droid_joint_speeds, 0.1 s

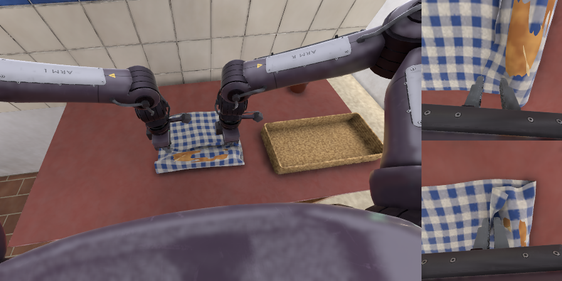R joints 105 28 -120 109 -65 5 78, 431 -108 57, 0 0 -100, -100 -1 0, 7. L joints 106 28 -121 108 -64 7 78, 438 113 56, 0 0 -100, -100 -1 0, 27. Torso joints 738. Base. Camera 124 -9 593, 51 -6 -86, -13 -99 0

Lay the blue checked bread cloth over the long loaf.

[0.00, 0.00, 0.00, 0.00, 0.00, 0.00, 0.00, 0.68, 0.00, 0.00, 0.00, 0.00, 0.00, 0.00, 0.00, 0.67, 0.000, 0.000, 0.000, 0.00]
